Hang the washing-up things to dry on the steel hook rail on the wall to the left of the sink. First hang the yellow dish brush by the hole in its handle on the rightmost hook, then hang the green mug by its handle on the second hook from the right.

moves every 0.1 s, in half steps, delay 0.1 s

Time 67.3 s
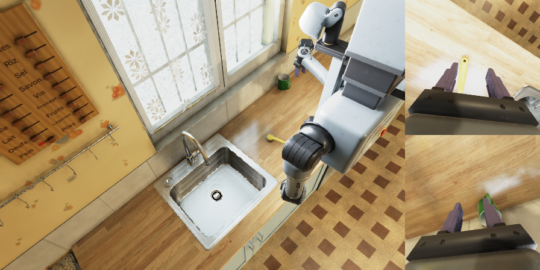C551 R617786593500600500413500451046e640746511 L598806459500600500446500416062e559766379

B533500504
B517499502
hold
hold
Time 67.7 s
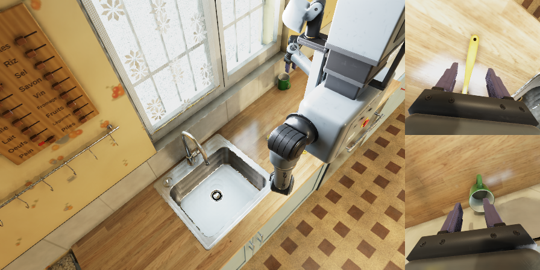C551 R610786601500600500413500451046e633746519 L592806466500600500447500415062e553766386

hold
hold
hold
hold
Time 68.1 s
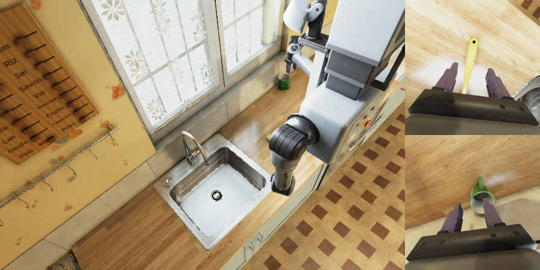C551 R610786600500600500413500451046e633746518 L593806466500600500447500415062e553766386

R500506503501498502500 L500502500
R498514510504498502500 L500506503
R497526515508496503500 L500512503
R497534521511492506500 L501516504
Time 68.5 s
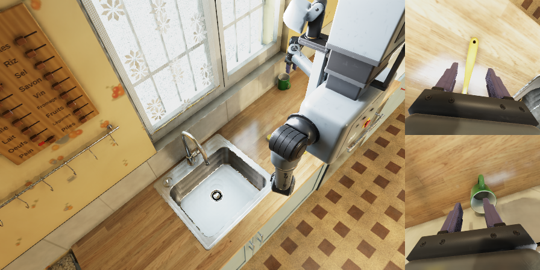C551 R610788602499600502414500450046e632747518 L593807466500600500447500415062e553766386

R497538524511492506500 L501518504
R495536522511494506500 L500516506500502500500
R496528517510496505500 L500512506
R498518510507496502500 L501508502
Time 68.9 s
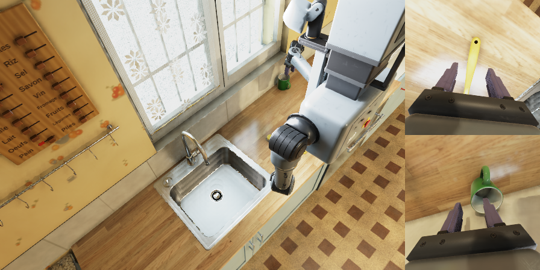C551 R609797607493599510417500445046e625748515 L593811467500600500446500416062e553766387

R500508506
hold
hold
hold
R500508500 L500508500
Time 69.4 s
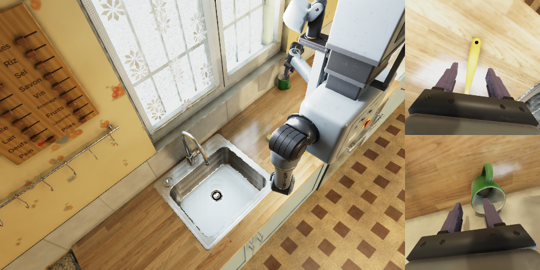C551 R609798608492599512417500444046e624748515 L593811467500600500446500416062e553766387

R497518503 L500518500
R497532505 L500530500
R495540507 L500540500
R495542507 L500542500
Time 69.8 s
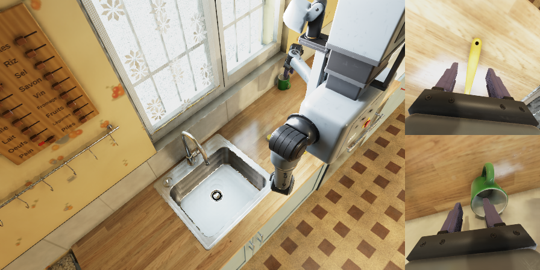C551 R608802608492599512417500444046e622747515 L593815467500600500446500416062e552766387

R494538505 L500538500
R494526505 L500526500
R497514503 L500514500
R500506500 L500506500
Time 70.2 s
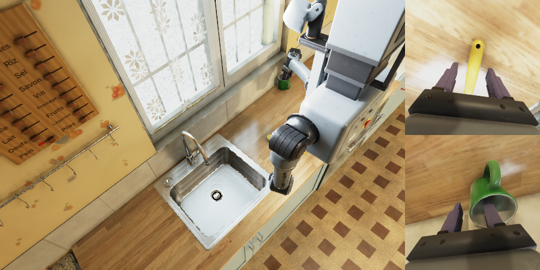C551 R607810610492599512417500444046e620745516 L593824467500600500446500416062e551766387

R500502500
hold
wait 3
R503500500
hold
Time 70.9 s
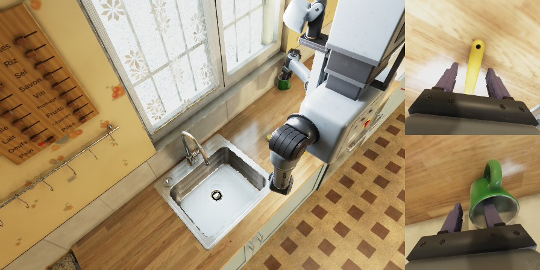C551 R607811610492599512417500444046e620745516 L593824467500600500446500416062e551766387

hold
hold
R500500500498500501460 L500500500501498502460
R500500500498500501460 L500500500501498502460
R500500500500500500460 L500500500500500500460
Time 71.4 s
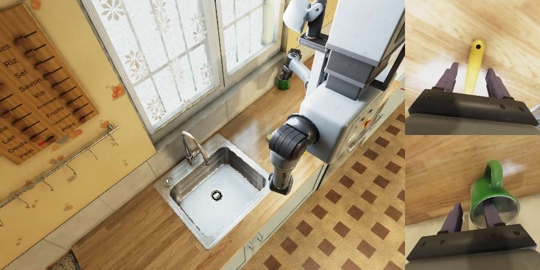C551 R607811610492599511417500444046e620745516 L593824467500600500447500415062e551766387

hold
hold
R500500500500500500468 L500500500500500500460
L500500500500500500462
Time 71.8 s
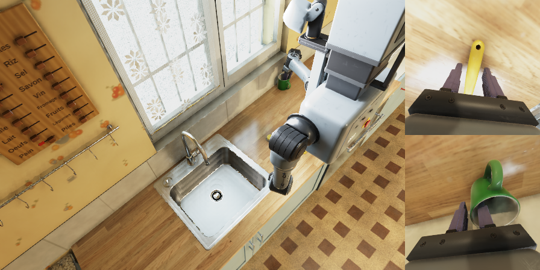C551 R607811610492599511417500444011e620745516 L593824467500600500447500415031e551766387

hold
hold
hold
R502498499 L500496500
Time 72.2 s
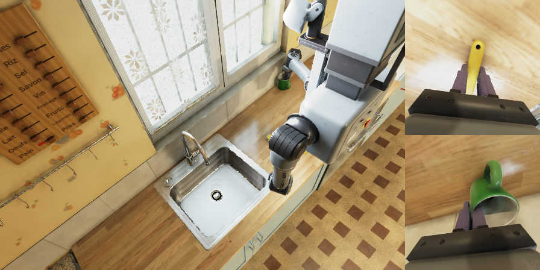C551 R607811610491599511417499444009e620745517 L593824467500600500447500415024e551766387

R505490496 L498488501
R509480489 L497476505501502502500
R516468481 L495466512503506503500
R522454476502496499500 L493464516504510505500
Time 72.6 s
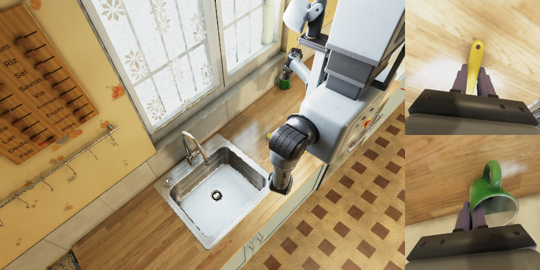C551 R609808608492599511417500444009e621747515 L592820468499600501446500416024e551766387

R527444477505492496500 L490466522505516509500
R528440484508488493500 L488472526506522513500
R527436495511482491500 L488480532509528516500
R524430503514478488500 L487484535510530518500
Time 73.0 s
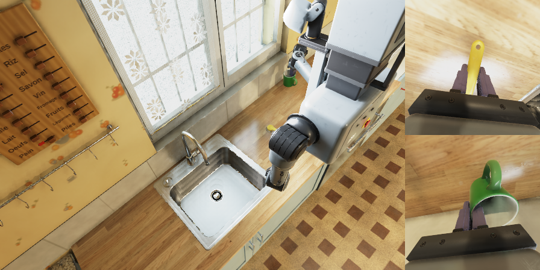C551 R615796603495599516422506438009e629753509 L590814473492600506434499425024e548766392

R518428508515474487500 L485486534510530518500
R508430506515472484500 L483486533509530516500
R501434502515472484500 L482486531510528518500
R495436497514470483500 L482484531508528519500
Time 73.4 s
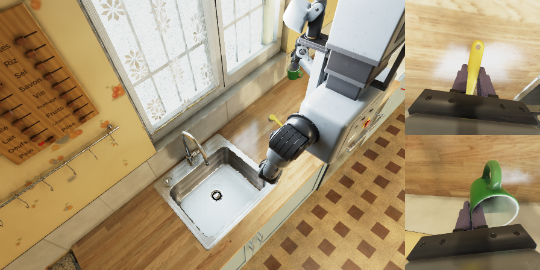C551 R618780604502596527437523425009e639754509 L586810480481597516419494442024e541764401

R489436494513470484500 L478484532507528520500
R482440489513472484500e537490513 L478484532507528520500
R477444485511472482500e539488514 L476486531508528522500
R473448481511472480500e536488511 L474486531508528522500
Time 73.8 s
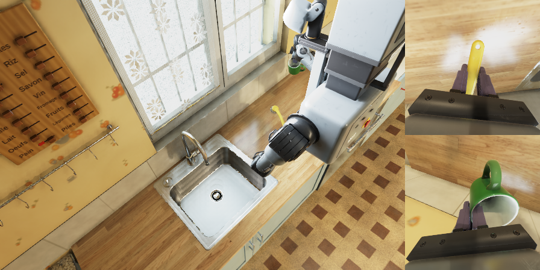C551 R614766601508591540463540416009e650752511 L581807488469591529409481462024e532760412

R472452477510472481500e532486510 L472484532505528522500
R469456474510472481500e530486511 L471484530505528522500
R468458472510472481500e530484514 L471482530507526523500
R467464468511472480500 L467482529505526525500
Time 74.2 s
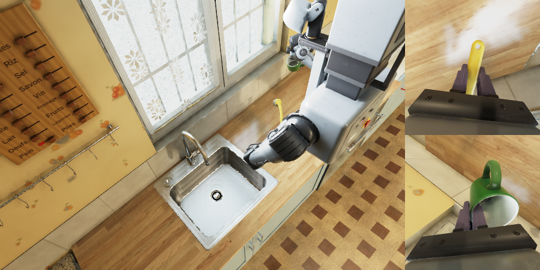C551 R607756595512586549488551415009e657749513 L574803495462583540408467481024e524754419

R467466465511472480500 L466482531504526523500
R466470463511472480500 L464480531504524523500
R466474463511472480500 L461478531505524525500
R469476464511472480500 L458478531504526526500
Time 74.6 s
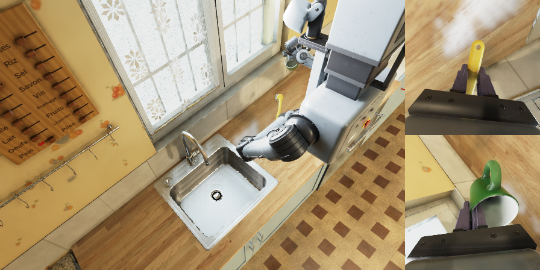C551 R600749587514579560515558420009e664744517 L566799501456574551413450498024e516747426

R469478464511472480500 L458476531502524527500
R470480465511474480500 L458474531501524526500
R473482465514474480500 L455472531501524526500
R471482467516472481500 L449470530501524526500
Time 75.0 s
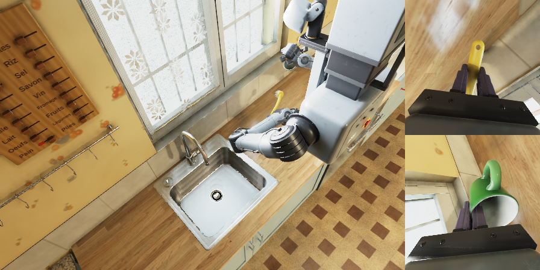C551 R594746580513571569537561430009e667740520 L558794507453565559425435511024e510740431

R471484467513472481500 L448468529499524527500
R471484469514472483500 L447464530498522525500
R474486472515472484500 L445462528497522527500
R474486475515472484500 L444460527497522527500
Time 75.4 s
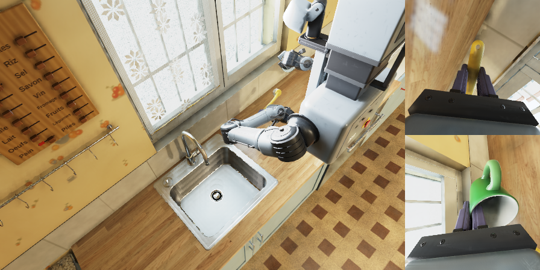C551 R587742572505560580562561451009e672731525 L545786515452555569446420526024e500725437

R469484476515470484500 L440454525494522526500
R469484479515470487500 L437450522491522526500e464428513
R469486482514468488500 L438448519490522525500e464418510
R467484483514468488500 L439442518488522523500e460414500
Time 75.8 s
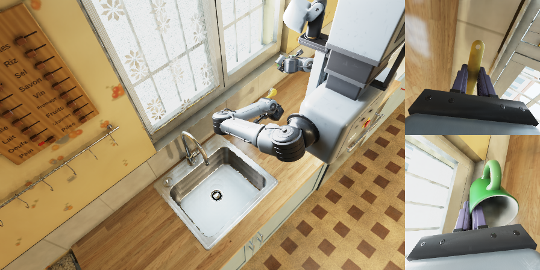C551 R581739568493551586575559471009e674726528 L533776519454550573466414537024e493713439

R464482483514468488500 L438440514485522523500e460416490
R464482483514468488500 L438438508483522523500e464412486
R463482484512468490500 L442434503481522521500
R463480484512466490500 L446432499480520520500
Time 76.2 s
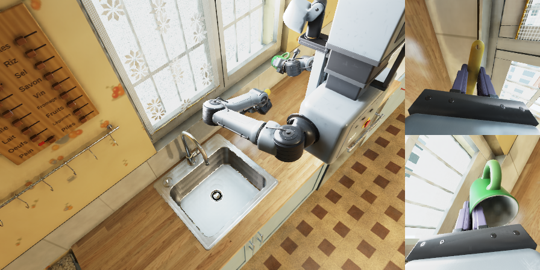C551 R572735563473543586585553500009e675718533 L517761521459552575492416553024e483687437

R462480483511466488500 L449434493479520518500
R463478487511468488500 L452434491479522518500e476412463
R460480484509468489500 L454432487479522518500
R462476483509466489500 L459432485479520518500
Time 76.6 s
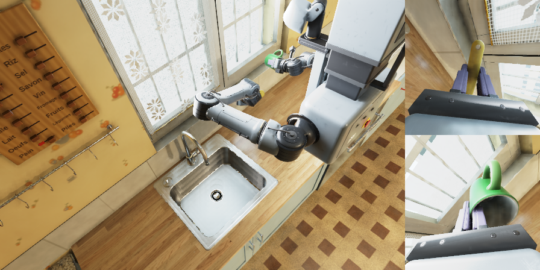C551 R563731560455540580586545526009e676714534 L507746519463558572514426566024e477669428

R465474480511466488500 L460436481479520518500
R465472480511466488500e492518494 L460436481480520520500
R466472482511468488500e485520497 L458436478479520521500
R470472481511468488500 L459436477479520521500
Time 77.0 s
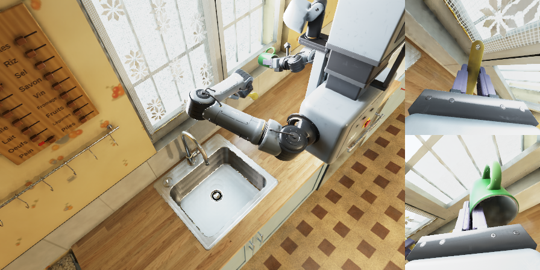C551 R555726555439539569579534551009e674718533 L498731514465564568536442573024e475657417

R472470479511468488500 L458436476480520520500
R473468478511468488500 L457436474480520520500e501450449
R472466477511468488500 L454436471479518521500e504454452
R476466476512468487500 L453434469479518521500e504462452
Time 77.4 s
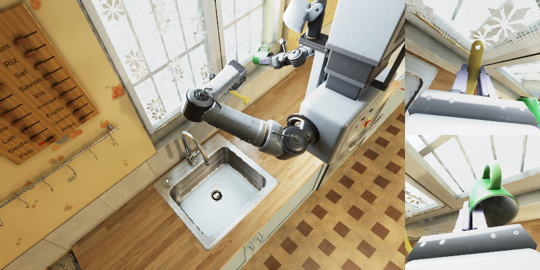C551 R550720551428540557568524569009e672716535 L489719509464568564553459574024e474649408

R481466474512468487500 L451434468479518521500
R483464475512468487500 L450432466480520523500
R485462473514468488500 L449430462480520523500
R488464474512470490500 L451434461480518520500
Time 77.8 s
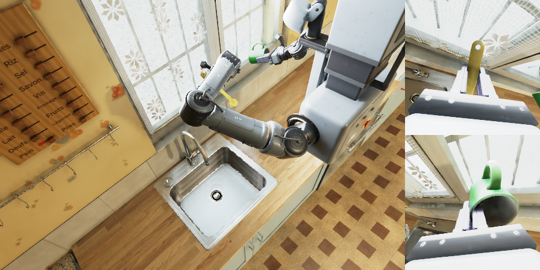C551 R545713545420544541550511586009e668711539 L478704501462572558569481570024e475641397

R492468475512474490500 L456440464482516516500
R496474483510480494500 L465454472486512512500e508480469
R497482487507486496500 L476468481492508509500
R499490493 L488482489495504507500
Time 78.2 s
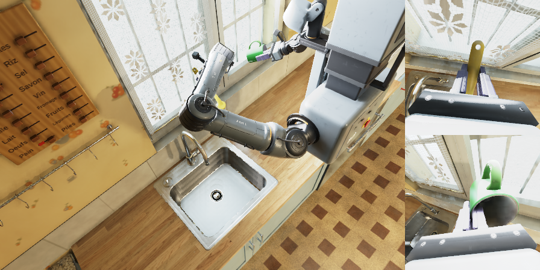C551 R544707540417546530534501594009e665707541 L470692494460574553578497563024e476637388

R499494498502498499500
hold
R500498500501500502500
hold
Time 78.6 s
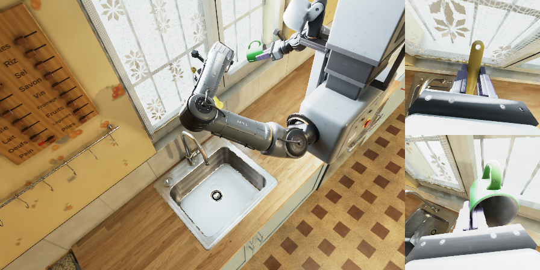C551 R544706540417547528532500595009e664706542 L469691493459574553579500562024e477636387

hold
B497502500
B490508500
B481517500
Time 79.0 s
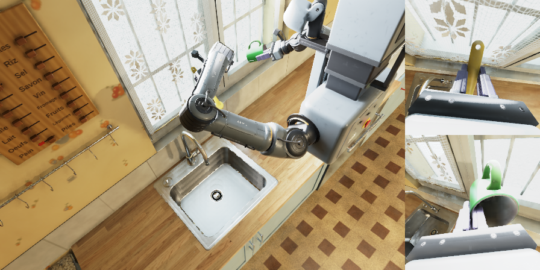C551 R544705538416547528532500595009e664706540 L469691491459574553579500562024e477635385

L499500496 B472526500
B464533500
B459537499
B456540499
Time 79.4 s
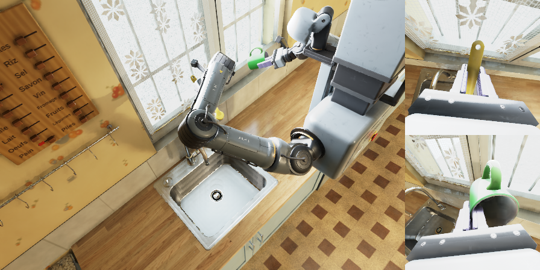C551 R544706517416547528532500595009e664706519 L468691471459574553579500562024e476636364

B455541500
B456539500
B460536500
B466531500
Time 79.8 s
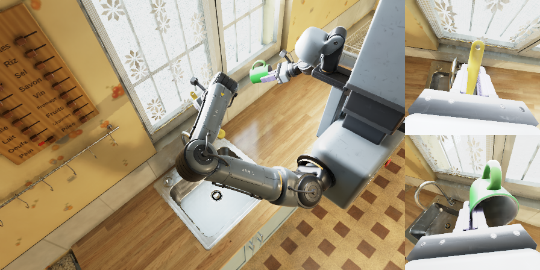C551 R544706494416547529532500595009e664706499 L468691447459574553579500562024e476636344

B474524500
B483515500
B492507500
B500505499
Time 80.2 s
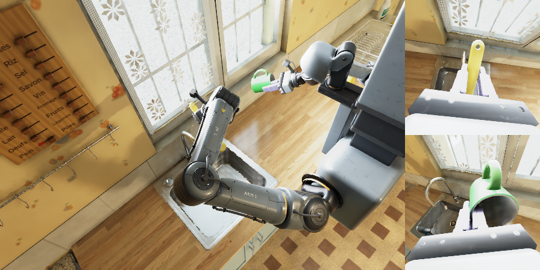C551 R543706479416547529532500595009e664706482 L468691433459574553579500562024e476636327

B504511499
B505522500
B507532500
B509541500
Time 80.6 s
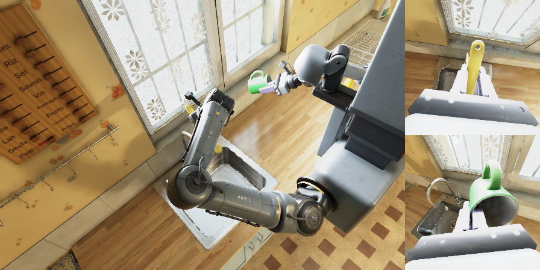C551 R538706477416547529532500595009e660706479 L462691430459574553579500562024e471635325

B510549500
B511555500
B513559499
B514562499
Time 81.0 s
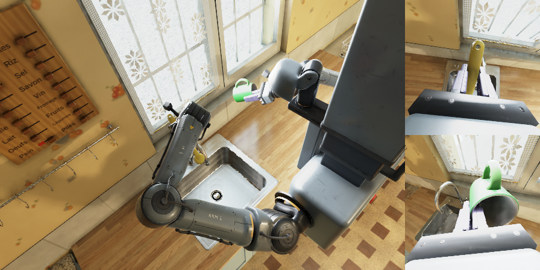C551 R514706464417547529533500595009e635706466 L439691418459574553579500561024e447636311

B514564499
B514565500
B514563500
B513560499
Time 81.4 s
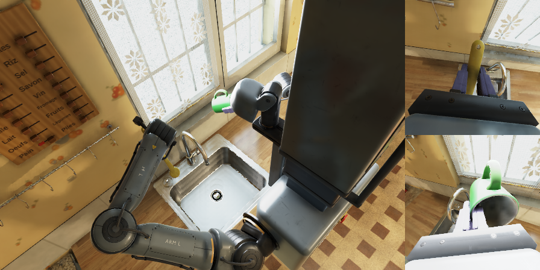C551 R489706450416547529533500595009e609706451 L413691404459574553579500561024e421636297

B512555499
B511549500
B509542500
B507534500
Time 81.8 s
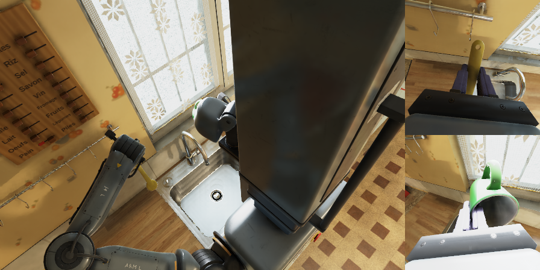C551 R469706439417547529533500594009e589706440 L393691393459574553579500561024e401636286

B505524500
B503515500
hold
hold
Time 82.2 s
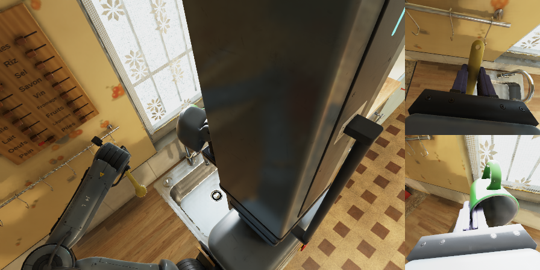C551 R462706435417547529533500594009e583706437 L386691389459574553579500561024e394636283

R501498502
hold
hold
hold
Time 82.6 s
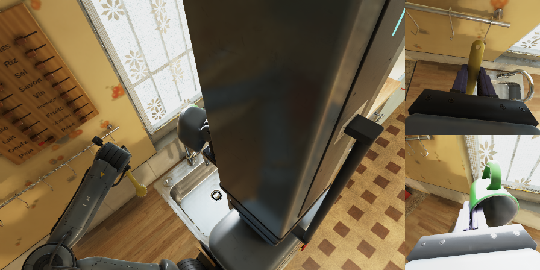C551 R462706435417547529533500594009e583706437 L387691389459574553579500561024e394636283

hold
R493500495501496502500 L500500503497500497500
R484502490503492503500 L499502508493500495500
R470504484504486505500 L500506516488498492500
R458506476505480506500 L500508521484498487500
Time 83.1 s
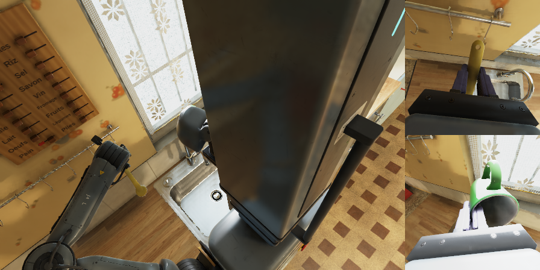C551 R460706434415546526528499596009e581708436 L387691390461577550579500561024e395635287

R447508469508476509500 L497510527481498484500
R442508463509472511500 L498512528477498483500e527482562
R438510461508470512500 L499512530476496481500e537474568
R439510463508470512500 L499510530477496483500e538482572
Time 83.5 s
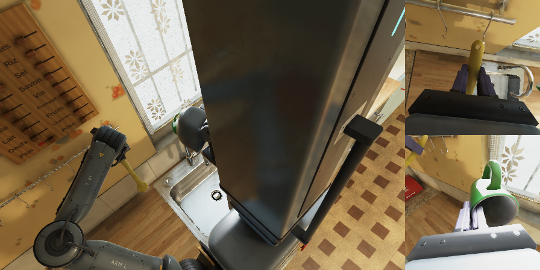C551 R448708426409539510509495599009e575717435 L387694396471589536578500563024e401631300

R447508466508474512500 L499508527480498483500e537490568
R457506471506480510500 L498506523483498486500e540490558
R468504478505486509500 L499504517488498492500e531494545
R478502487504490505500 L499502511493500495500e516500528
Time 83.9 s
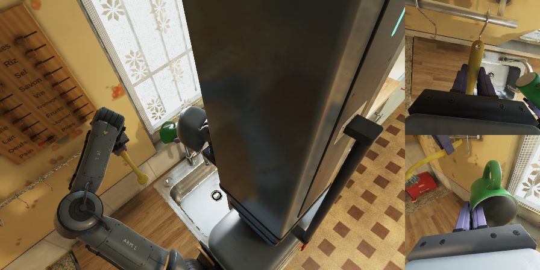C551 R437711420406533496493491599009e569722433 L386696401481595523576500564024e407629311

Le506502513
R499498498501498502500 L500500500499500498500
hold
L500500500
